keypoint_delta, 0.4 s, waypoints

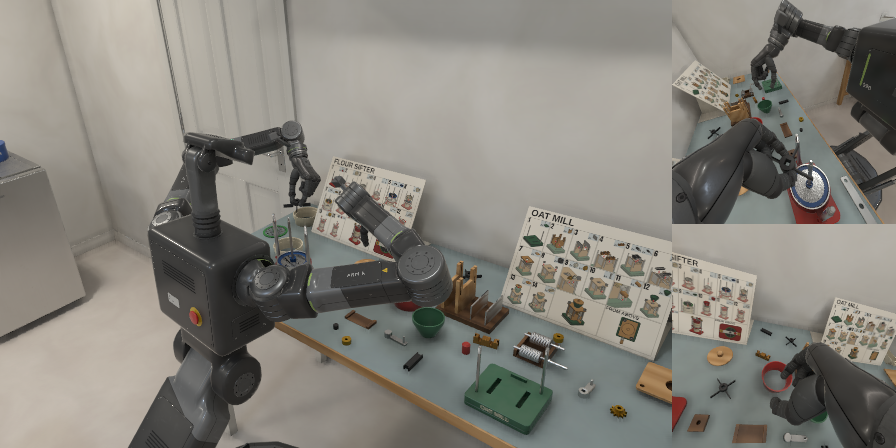R 60 729 1314, -17 94 29, 86 0 50, 18, tips 15 24 124, 15 70 126, 6 43 74, -10 40 66, -21 39 59. L -160 701 1534, -31 88 -35, -75 0 66, 11, tips 15 -28 124, 16 -63 125, 6 -45 63, -10 -43 56, -22 -42 51. Base. Camera 991, -3 46 89, 100 6 0

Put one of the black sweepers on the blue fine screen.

R500500500496500497504500502i500499499m500500500r500500499l500500500 L483503478508501494492501509t502488497i501511496m500500500r500500500l500500500 B500500500
